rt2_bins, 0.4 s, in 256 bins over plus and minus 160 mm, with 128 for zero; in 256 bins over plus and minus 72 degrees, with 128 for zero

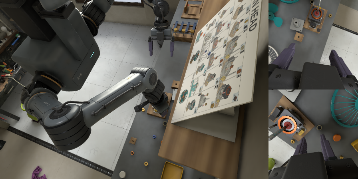R 483 -76 128, 5 3 -100, 83 -56 2, 38. L 412 190 216, 9 -49 -87, -98 -17 0, 94. Base. Camera 631 -364 907, -34 40 -85, 91 35 -20

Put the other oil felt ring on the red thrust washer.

0 141 107 79 125 133 150 151 128 128 128 128 128 128 1 128 128 128
